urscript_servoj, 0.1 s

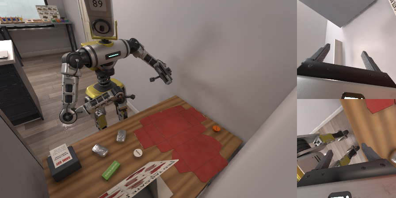R joints 21 30 -58 129 50 -94 11, 226 -29 885, -15 34 -93, 87 -40 -28, 90. L joints 40 40 -44 113 -2 14 -74, 469 24 1244, 37 -82 44, 80 4 -59, 98. Torso joints 485. Base. Camera 806 -519 1567, -47 63 -61, 76 65 8
servoj([0.3692, 0.5223, -1.0185, 2.2501, 0.8803, -1.6376, 0.1872]) # right
rq_move(47) # right
servoj([0.6911, 0.6930, -0.7716, 1.9808, -0.0285, 0.2401, -1.2868]) # left
rq_move(28) # left
set_torso([0.485])
set_base([0.000, 0.000, 0.0000])

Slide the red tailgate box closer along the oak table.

servoj([0.4076, 0.3957, -1.1178, 2.1923, 0.7279, -1.6275, 0.1954]) # right
rq_move(54) # right
servoj([0.5471, 0.6328, -0.6685, 2.0573, 0.0717, 0.0267, -1.2083]) # left
